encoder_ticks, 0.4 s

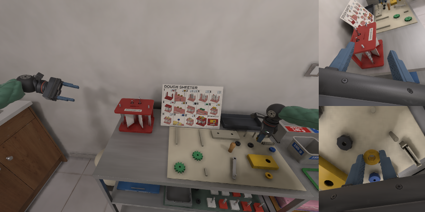R joints 62 90 -85 99 85 -67 -33, 576 -736 916, 0 0 -100, 69 -73 0, 29. L joints 75 55 -75 81 152 -74 61, 856 299 1198, -11 -94 -31, -79 27 -55, 65. Torso joints 794. Base. Camera 149 -21 1569, 79 -16 -59, -20 -98 0
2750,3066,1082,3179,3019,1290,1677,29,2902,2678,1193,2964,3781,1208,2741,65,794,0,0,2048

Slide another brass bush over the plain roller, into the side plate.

2791,3043,1149,3248,3013,1176,1667,0,2902,2677,1192,2962,3781,1207,2740,65,794,0,0,2048
